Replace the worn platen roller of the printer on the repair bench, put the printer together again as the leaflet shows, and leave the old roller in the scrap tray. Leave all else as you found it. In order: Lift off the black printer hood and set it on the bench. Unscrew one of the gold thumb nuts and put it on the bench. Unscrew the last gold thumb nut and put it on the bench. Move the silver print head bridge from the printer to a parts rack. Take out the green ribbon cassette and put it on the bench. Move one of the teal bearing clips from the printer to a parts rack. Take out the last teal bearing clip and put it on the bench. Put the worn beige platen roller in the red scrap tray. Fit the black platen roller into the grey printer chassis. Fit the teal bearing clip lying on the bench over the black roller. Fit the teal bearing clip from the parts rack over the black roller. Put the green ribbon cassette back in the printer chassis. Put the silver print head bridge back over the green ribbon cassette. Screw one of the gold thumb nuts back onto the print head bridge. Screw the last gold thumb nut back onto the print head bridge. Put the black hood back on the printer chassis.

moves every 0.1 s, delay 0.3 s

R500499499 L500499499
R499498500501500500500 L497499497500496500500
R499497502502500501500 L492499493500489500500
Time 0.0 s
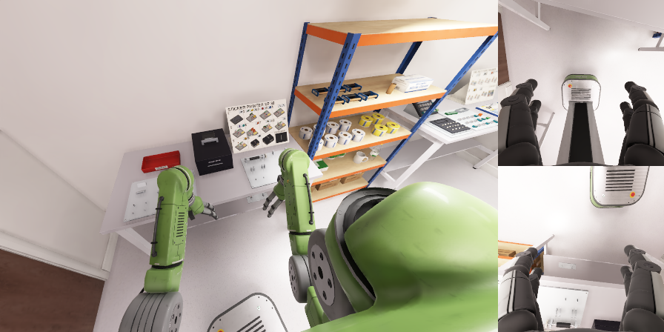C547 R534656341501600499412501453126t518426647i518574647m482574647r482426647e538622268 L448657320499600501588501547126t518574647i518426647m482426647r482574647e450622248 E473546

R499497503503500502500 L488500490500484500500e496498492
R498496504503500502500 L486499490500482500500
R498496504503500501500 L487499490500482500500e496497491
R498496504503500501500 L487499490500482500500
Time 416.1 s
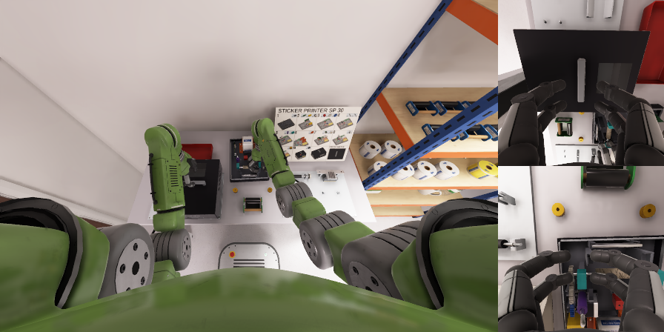C561 R514690351503598479400501493025t519479630i518520631m482520630r482480631e535629289 L436660325499600499499501600046t518531647i518469646m482469647r482531646e449619251 E500560

R500502498
R501502499
R501503499
R500499499
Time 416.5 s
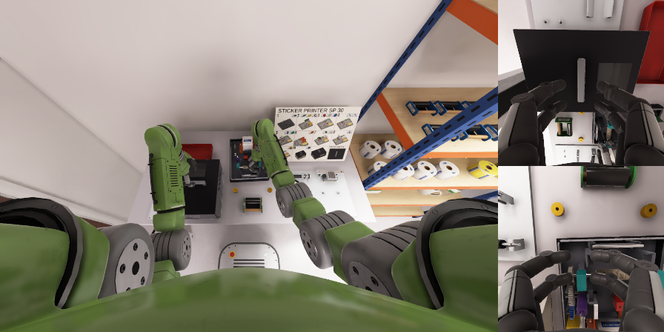C561 R514691351503598479400501493025t519479630i518520631m482520630r482480631e535629289 L436660325499600499499501600046t518531647i518469646m482469647r482531646e449619251 E500560

hold
R501499499
hold
hold
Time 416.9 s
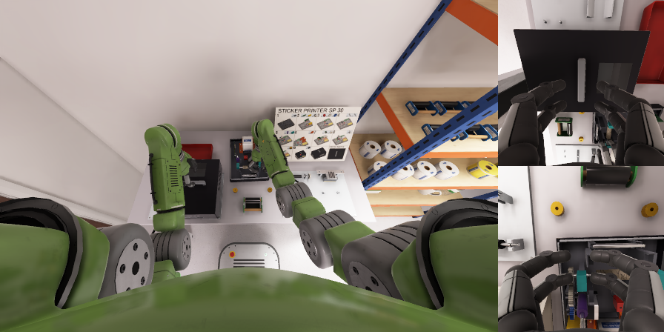C561 R514691351503598479400501493025t519479630i518520631m482520630r482480630e535629290 L436660325499600499499501600046t518531647i518469646m482469647r482531646e449619252 E500560

hold
hold
hold
Rt500505500i500496500m500497500r500504500
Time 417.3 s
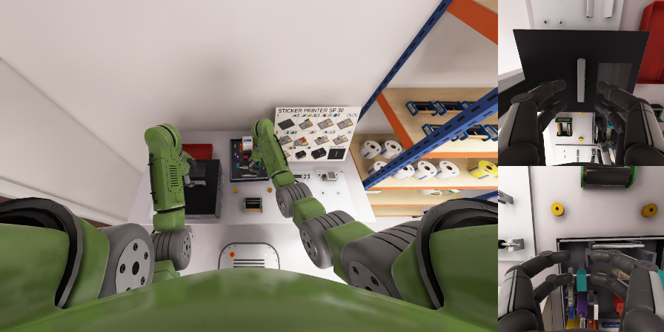C561 R514691351503598479400501493025t519479630i518520631m482520630r482480630e535629289 L436660325499600499499501600046t518531647i518469646m482469647r482531646e449619251 E500560

Rt500506500i500495500m500495500r500505500
Ri500495500r500505500
Rt500503500i500495500m500495500r500505500
Rt500502500i500495500m500495500r500505500
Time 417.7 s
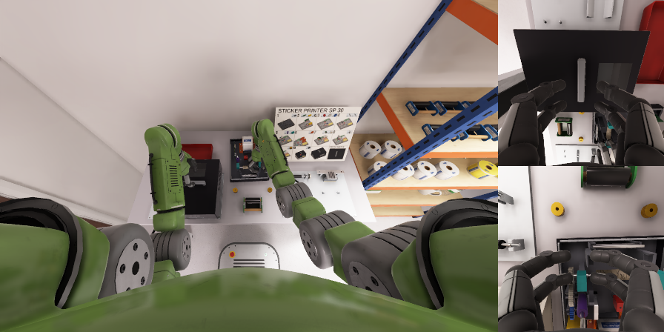C561 R514691351503598479400501493023t519480630i518520631m482520630r482480630e535629289 L436660325499600499499501600046t518531647i518469646m482469647r482531646e449619251 E500560

Rt500502500i500495500m500495500r500505500
Rt500503500i500495500m500501500r500500499
Rt500504501i500495500r500500499
Rt500504500i500495499
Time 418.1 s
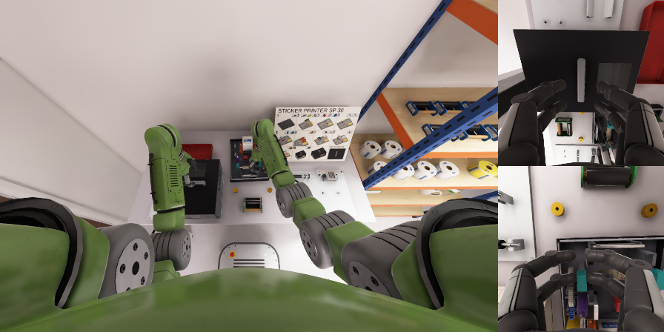C561 R514691351503598479400501493011t519486630i518513631m482515631r482486631e535629289 L436660325499600499499501600046t518531647i518469646m482469647r482531646e449619251 E500560

Rt500504500i500495500
Rt500504500
Rt500504500
Rt500500499i500498499m500499500
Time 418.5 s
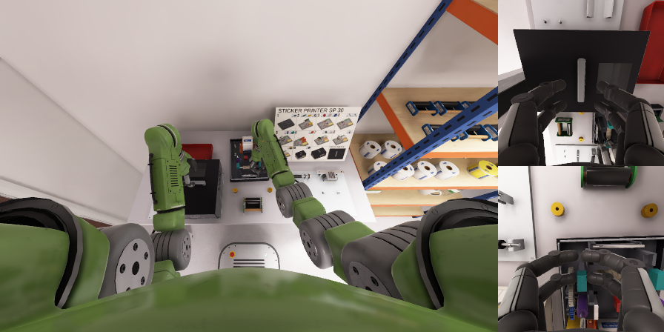C561 R514691351503598479400501493001t519490631i518507631m482516631r482486630e535629289 L436660325499600499499501600046t518531647i518469646m482469647r482531646e449619251 E500560

R500500499t500503496i500492494m500492496r500507496
R500501499t500509492i500484488m500484491r500515491
Rt500514489i500478482m500478485r500522485
R501501499m500479486r500522486
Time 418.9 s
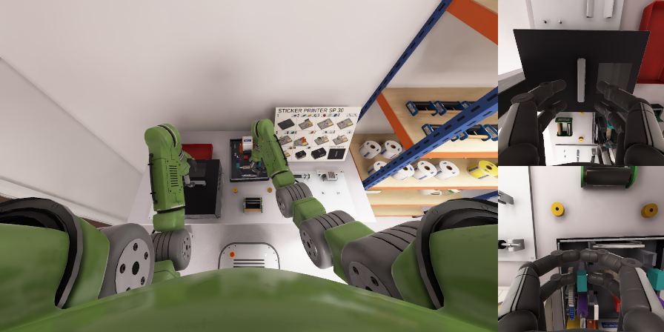C561 R514691351503598479400501493000t519492631i518505631m482515631r482486630e535629289 L436660325499600499499501600046t518531647i518469646m482469647r482531646e449619251 E500560

Ri500479484
R500502498
R500501498
hold
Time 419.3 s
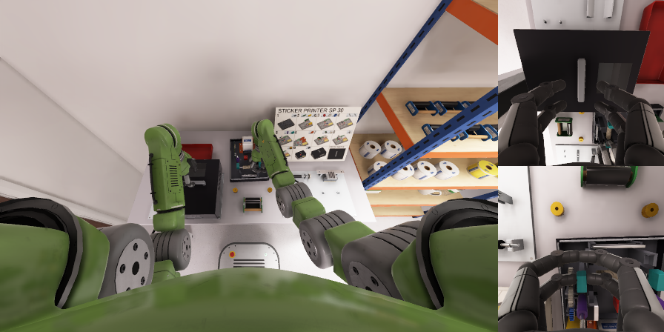C561 R514691351503598479400501493000t519493629i518503629m482513629r482488629e535629289 L436660325499600499499501600046t518531647i518469646m482469647r482531646e449619252 E500560

hold
hold
hold
hold
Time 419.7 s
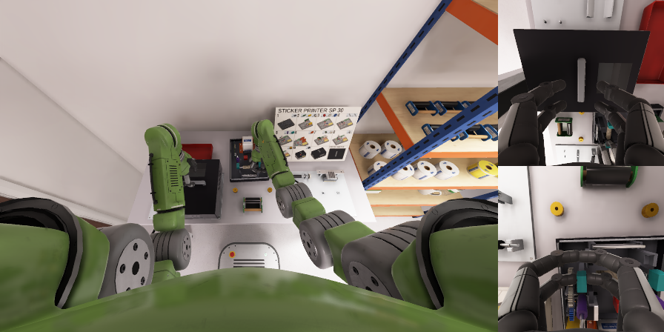C561 R513691351503598479400501493000t519493629i518503629m482513629r482488629e535629289 L436660325499600499499501600046t518531647i518469646m482469647r482531646e449619251 E500560

hold
R500499499
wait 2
R500498499
R500497499
R500496499
R500496499
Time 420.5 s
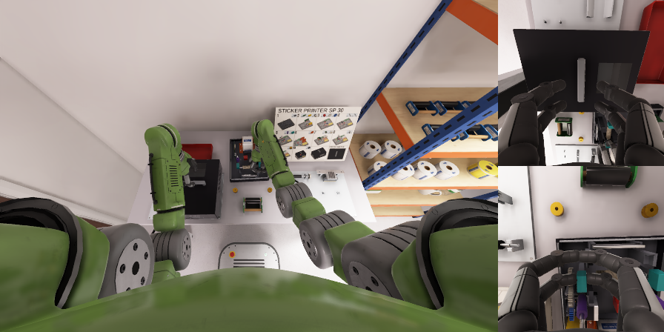C561 R513691351503598479400501493000t519493629i518503629m482513629r482488629e535629289 L436660325499600499499501600046t518531647i518469646m482469647r482531646e449619251 E500560

R500496499
R500496499
hold
hold
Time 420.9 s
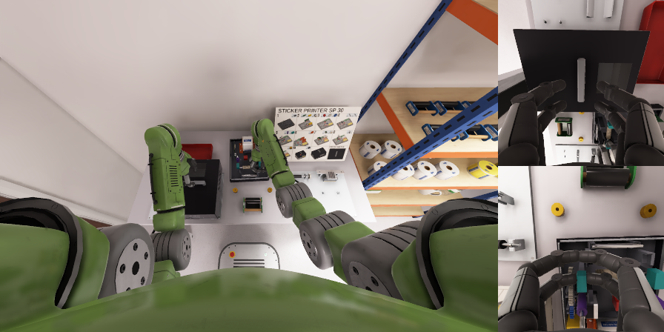C561 R513690351503598479400501493000t519493629i518503629m482513629r482488629e535629289 L436660325499600499499501600046t518531647i518469646m482469647r482531646e449619251 E500560

hold
R501499499
R501497499
R501496499
R500495499
R500496498
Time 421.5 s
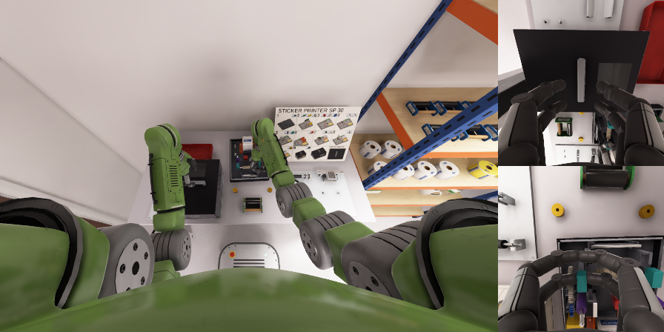C561 R513689351503598479400501493000t519493629i518503629m482514629r482488629e535629289 L436660325499600499499501600046t518531647i518469646m482469647r482531646e449619251 E500560

R500495498
R501495499
R501495499
R501496499
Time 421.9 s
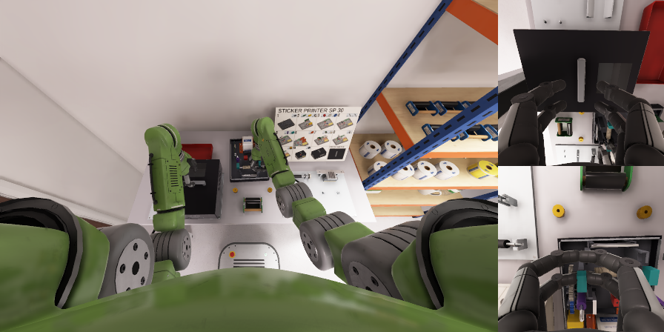C561 R513688351503598479400501493000t519493629i518503629m482514629r482488629e535628289 L436660325499600499499501600046t518531647i518469646m482469647r482531646e449619251 E500560

hold
hold
R509495487499499501500
R519492476
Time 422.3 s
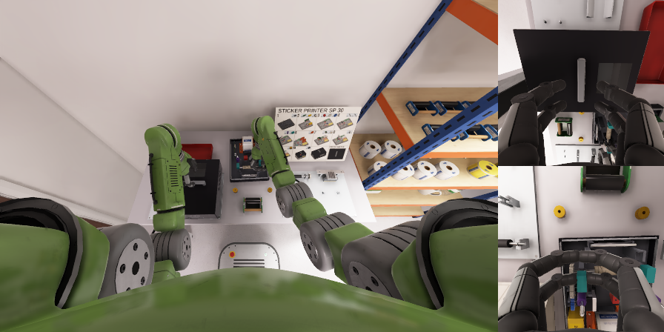C561 R513686351503598479400501493000t519493629i518503629m482514629r482488629e535628289 L436660325499600499499501600046t518531647i518469646m482469647r482531646e449619251 E500560

R528494473
R532498476500501500500
R535501479
R536503480499501499500e514500480
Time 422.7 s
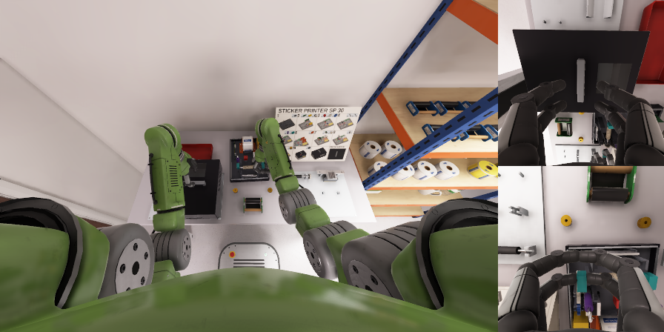C561 R518684345502598479400500492000t519493629i518503629m482514629r482488629e538630284 L436660325499600499499501600046t518531647i518469646m482469647r482531646e449619251 E500560

R536503480499501499500
R535502480e512497479
R535502479499501500500
R535501479
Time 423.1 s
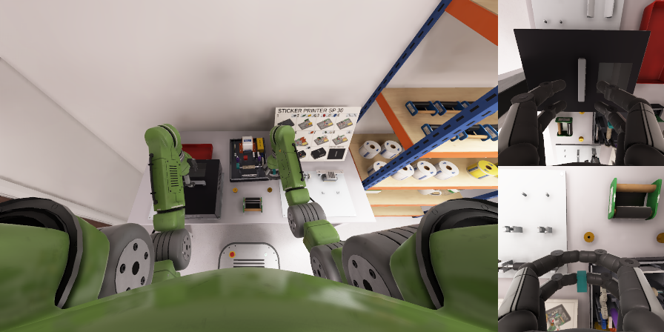C561 R532685337502598479400500494000t519493629i518503629m482514629r482488629e543633275 L436661325499600499499501600046t518531647i518469646m482469647r482531646e449619252 E500560

R534502479500501499500
R534503481500501499500
R534504481
R534503481500501500500
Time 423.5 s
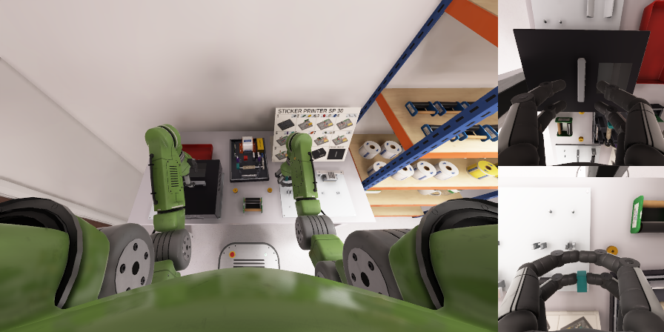C561 R547686329501598478400500495000t519493629i518503629m482514629r482488629e548633266 L436661325499600499499501600046t518531647i518469646m482469647r482531646e449619252 E500560

R533502480
R533502480500501499500
R533505480
R532509482499501499500
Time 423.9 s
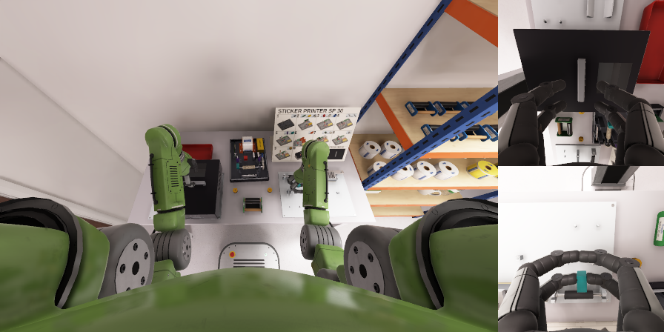C561 R561688322500598479400500497000t519493629i518503629m482513629r482488629e551634259 L436661325499600499499501600046t518531647i518469646m482469647r482531646e449619252 E500560

R532513483
R531518483
R526523486
R520525490
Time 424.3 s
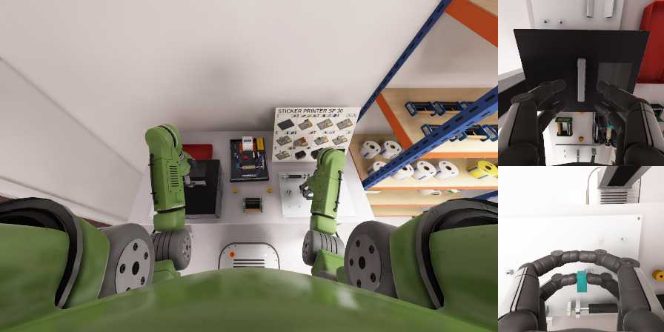C560 R574690315500598478400500498000t519493629i518503629m482513629r482488629e552635254 L436661325499600499499501600046t518531647i518469646m482469647r482531646e449619252 E500560

R510517495
R503506498
hold
hold
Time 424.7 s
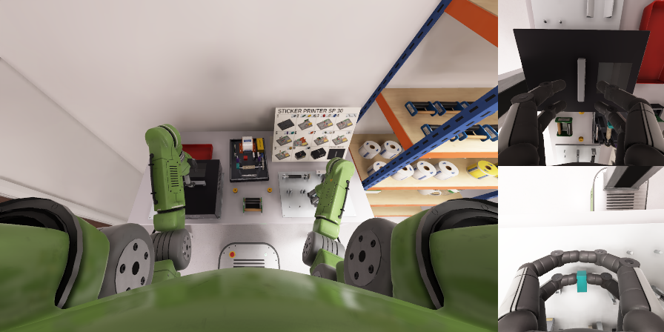C561 R584700310500597477400500498000t519493629i518503629m482513629r482488629e553638252 L436661325499600499499501600046t518531647i518469646m482469647r482531646e449619252 E500560

hold
hold
hold
R499500499
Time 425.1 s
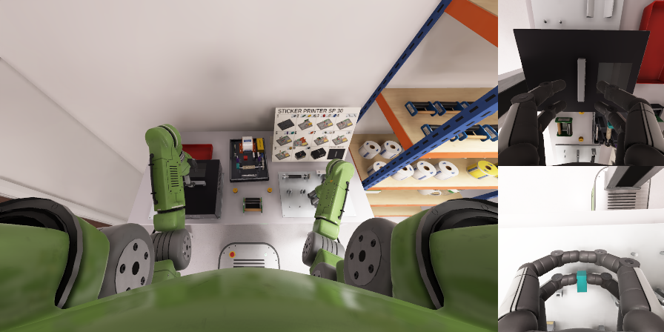C561 R585700310501598478400501498000t519493629i518503629m482513629r482488629e553638252 L436661325499600499499501600046t518531647i518469646m482469647r482531646e449619252 E500560

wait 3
R500500499
R500501500
R500502500
R500503500
R500503499
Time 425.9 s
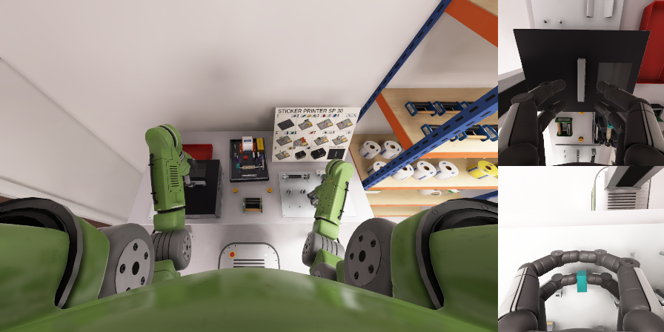C561 R584701309501598478400501498000t519493629i518503629m482513629r482488629e553638252 L436661325499600499499501600046t518531647i518469646m482469647r482531646e449619252 E500560

R500502499
R499502499
R499502499
R500502499
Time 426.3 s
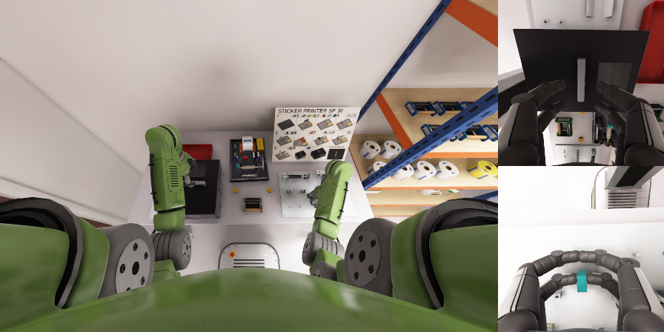C561 R585702310501597478400501498000t519493629i518503629m482513629r482488629e553639252 L436661325499600499499501600046t518531647i518469646m482469647r482531646e449619252 E500560

R501501499
R501501499
R500502499
R500503500
